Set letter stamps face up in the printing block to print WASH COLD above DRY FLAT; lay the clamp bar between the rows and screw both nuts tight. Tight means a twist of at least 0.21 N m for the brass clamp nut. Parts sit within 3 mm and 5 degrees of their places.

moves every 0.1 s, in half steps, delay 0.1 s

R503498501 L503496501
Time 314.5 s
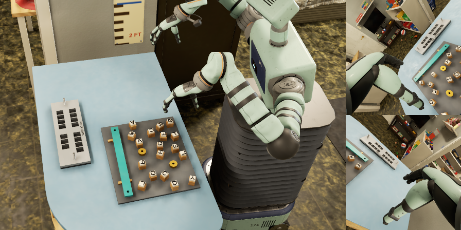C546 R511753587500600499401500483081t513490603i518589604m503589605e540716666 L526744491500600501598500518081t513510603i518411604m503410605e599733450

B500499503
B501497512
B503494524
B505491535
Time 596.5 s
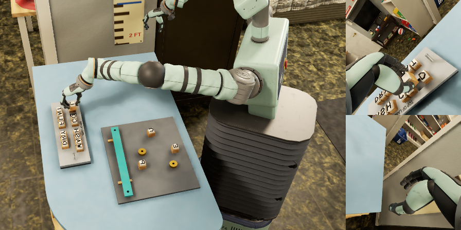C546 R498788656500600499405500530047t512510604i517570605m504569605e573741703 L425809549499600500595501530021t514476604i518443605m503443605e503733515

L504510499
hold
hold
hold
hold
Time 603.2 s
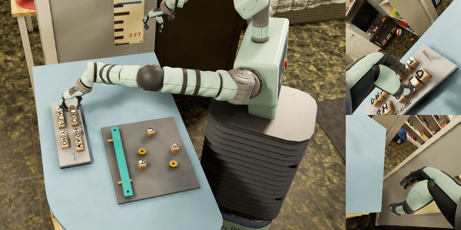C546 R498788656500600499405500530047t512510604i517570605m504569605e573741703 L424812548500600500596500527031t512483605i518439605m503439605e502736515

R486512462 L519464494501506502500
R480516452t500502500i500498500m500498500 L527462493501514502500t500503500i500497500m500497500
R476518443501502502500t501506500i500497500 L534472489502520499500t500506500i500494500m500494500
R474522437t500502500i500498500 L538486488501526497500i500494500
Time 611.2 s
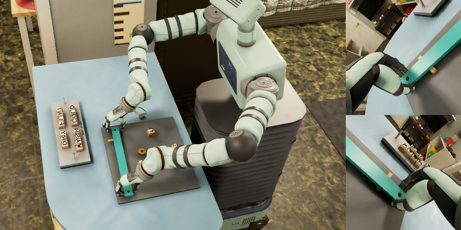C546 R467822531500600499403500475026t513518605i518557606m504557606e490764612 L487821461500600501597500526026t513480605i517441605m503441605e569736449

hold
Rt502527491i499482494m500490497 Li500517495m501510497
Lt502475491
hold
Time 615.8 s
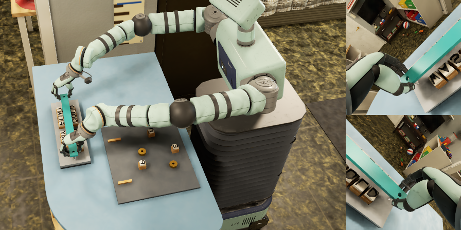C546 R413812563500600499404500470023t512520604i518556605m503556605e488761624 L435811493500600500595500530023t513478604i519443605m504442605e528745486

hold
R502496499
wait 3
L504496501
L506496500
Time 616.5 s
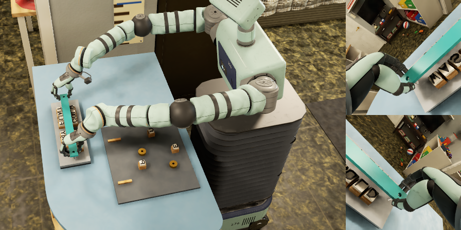C546 R413812562500600499404500470023t512520604i518556605m503556605e488761624 L435812493500600500595500530023t513478605i519443605m504442605e528745486

L506498500
R504496501 L504498499500500500500
R504498501
R504500501 L504498501
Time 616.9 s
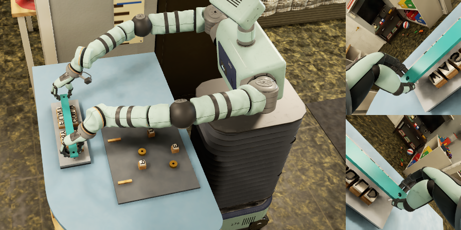C546 R413812562500600499404499470023t512520604i518556605m503556605e488761624 L435812493500600500595500530023t514478605i519443605m504442605e528746486

R504500501 L505500503
R504500501
R504500501 L504500501
R504500501 L504500501
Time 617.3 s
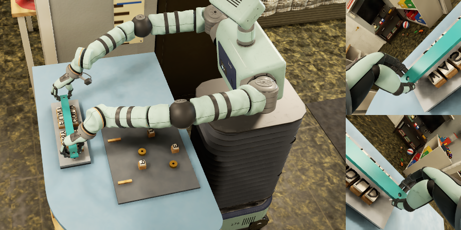C546 R413813562500600499404500470023t512520604i518556605m503556605e488762624 L435813493500600500595500530023t514478605i519443605m504442605e528746486

R504502501 L504502501
R504504501 L505504503
R504506501 L505504503
R506504500 L505504503
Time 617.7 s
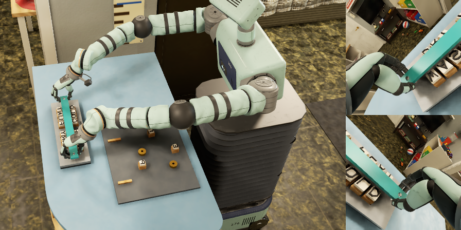C546 R413815562500600499404500470023t512520604i518556605m503556605e488763623 L435814493500600500595500530023t514478605i519443605m504442605e528747487

R506504500 L505504503
R504504501 L505504503
R504502501 L504504501
R504500501t504527490m501490496 L504504501
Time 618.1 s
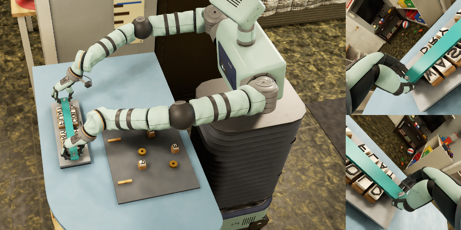C546 R413817562500600499404500470023t512520604i518556605m503556605e488764623 L435816493500600500595500530023t514478605i519443605m504442605e528748487

R504500501 L504502501
R504500501 L504500501
R504500499
R504500499 L504500501
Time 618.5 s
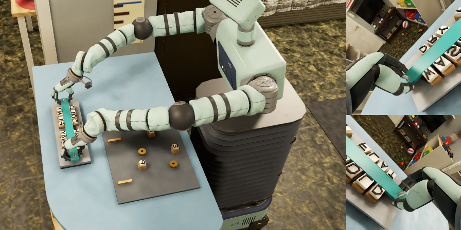C546 R413818562500600499404499470023t513520604i518556605m504556605e488764623 L435817493500600500595500530023t514478605i519443605m504442605e528749487

R504500499 L504502501
R504496501 L504496501
R504496499
hold
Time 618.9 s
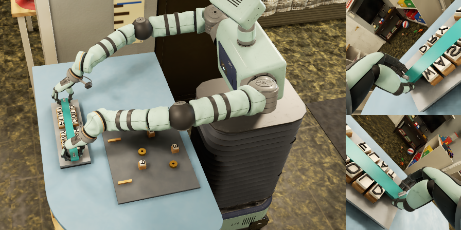C546 R413818562500600499404499470023t513520604i518556605m504556605e488764623 L435817493500600500595500530023t514478605i519443605m504442605e528749487

hold
hold
hold
R504496501
hold
hold
hold
R504496501
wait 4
Rt502514496i499491497m500495498 L504498501t501487496i499509497m500505498
Rt499500500i500499500m500499500 Lt499500500i500501500m500501500
Rt500499500i500501500m500501500 Lt500501500i500499500m500499500
Rt500499500i500502500m500502500 Lt500501500i500498500m500498500
Rt500499500i500502500m500503500 Lt500501500i500498500m500498500
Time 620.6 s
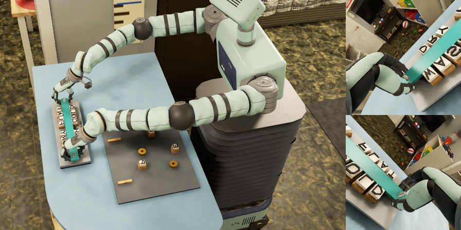C546 R413818562500600499404500470027t512518605i518557606m504557606e488764623 L435817493500600500595500530027t513480605i519441605m504441605e528749487

Rt500498500i500503500m500503500 Lt500502500i500497500m500497500
Rt500493500i500508500m500508500 Lt500510500i500492500m500492500
Ri500508500 Lt500508500i499493500m500493500
Rt500496500 Li499496500m500496500
Lt499502500
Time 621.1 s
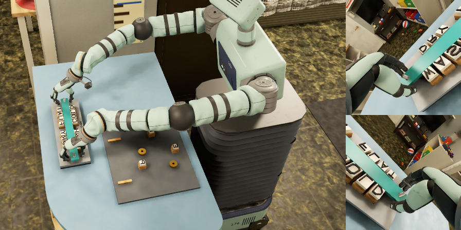C546 R413818562500600499404500470039t512513605i518564606m504564606e488764623 L435818493500600500595500530040t513487605i519434605m504434605e528749487

Rm499501500
hold
R504492501 L504492501t500499500
R504486501 L503486501
R504478499 L503478501
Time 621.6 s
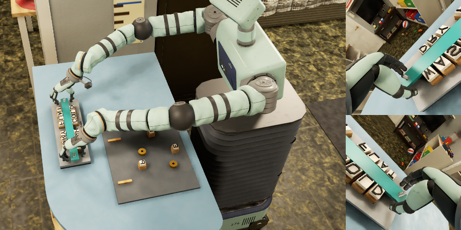C546 R413817562500600499404500470042t512512605i518566606m503566606e488764623 L435817493500600500595500530043t513489605i518433605m504433605e528749487

R504468499 L504470501
R504460501 L504462501
R505458503 L504458501
R503466503 L504466501
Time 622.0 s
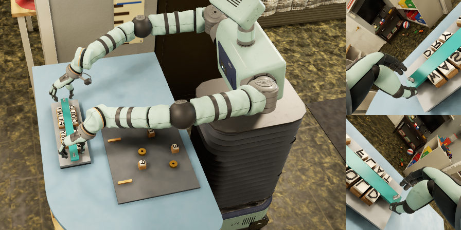C546 R413811562500600499405499470042t512512605i518566606m503566606e488762623 L435812493500600500595500530042t513488605i518433605m504433605e528746486

hold
L504494501
hold
hold
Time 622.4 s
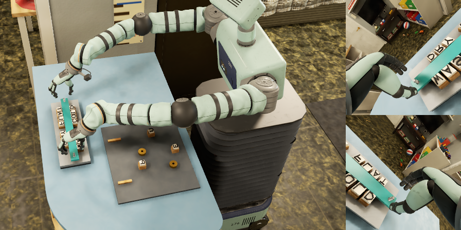C546 R413808562500600499404499470042t512512605i518566606m503566606e488760624 L435808493500600500595500530042t513488605i518433605m504433605e529744485

hold
hold
R505496503
R503496503
hold
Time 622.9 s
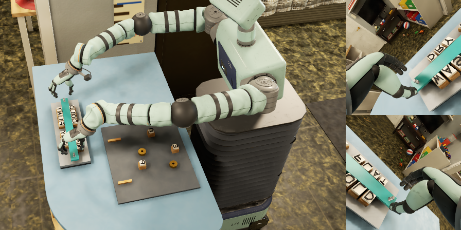C546 R413808562500600499404499470042t512512605i518566606m503566606e488760624 L435808493500600500595500530042t513488605i518433605m504433605e529744485

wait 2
Rt501498500i500504500m500496498
Rt500491501i498511501m501483489
Rt500483500i496518500m501472473
Rt500481499i495518498m502476465
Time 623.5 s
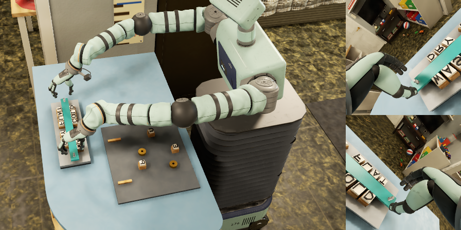C546 R413808562500600499404500470044t513509605i517570606m503561603e488760624 L435808493500600500595500530042t513488605i518433605m504433605e529744485

Rt501486498i497512497m501486471
hold
Rt500497499m500498494
Rm500500495
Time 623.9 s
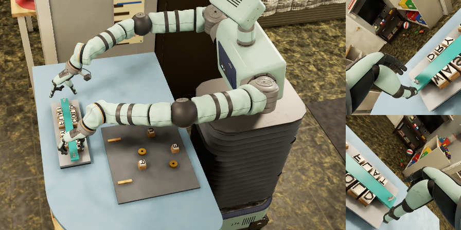C546 R413808562500600499404500470058t513491604i513586605m505537567e488760624 L435808493500600500595500530042t513488605i518433605m504433605e529744485

hold
hold
Lt500501500i500499500
Lt500505500i499493501m500508497
Lt500513501i497485501m500524482
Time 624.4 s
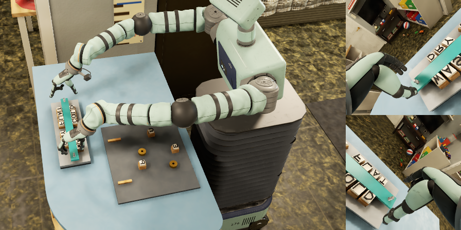C546 R413808562500600499404500470059t513490603i513585605m505537563e488760624 L435808493500600500595500530042t513488605i518433605m504433605e529744485

Lt500519499i496481499m501529466
Lt500518498i496484497m501520466
Lm501509476
Lm500501489
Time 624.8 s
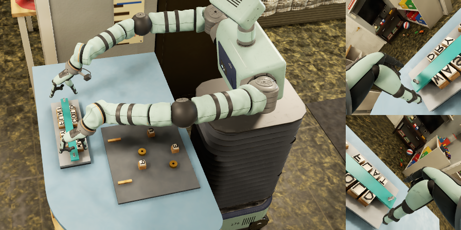C546 R413808562500600499404500470059t513490603i513585605m505537563e488760624 L435808493500600500595500530054t513505605i514415605m505462576e529744485

Lm500501493
hold
hold
hold
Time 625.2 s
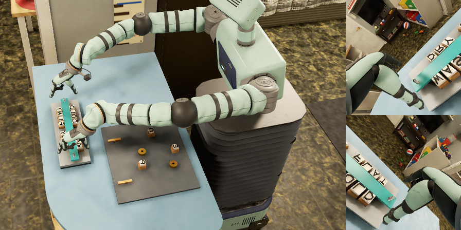C546 R413808562500600499404500470059t513490603i513585605m505537563e488760624 L435808493500600500595500530061t513510603i513411604m505463563e529744485

hold
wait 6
R517490493t500506501i500498500 L511494496500502500500t500495501i500506502
R531482484500502500500t500512501i500493500 L522490489500504500500t500489501i500513502
R544476473t500516501i500489500 L534482481500506500500t500485501i500516501
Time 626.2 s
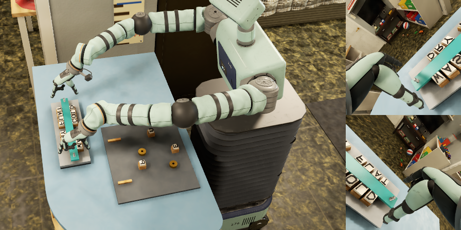C546 R414807561500600499404500471055t513492604i513583606m505537563e487759624 L437807492500600500596500529057t513508604i513413604m505463562e529743484

R554472466502502499500t500513500 L542478474500508500500t500487500i500513500
R563478459502502499500t500512500i500491499 L550480465500510500500t500489500i500510500
R571488452500502500500t500506500i500496500 L555482462502514499500t500495500i500504500e542480449
R573496452499502498500t500505500i500495500 L557486461502516499500t501487499i501513499m500500498
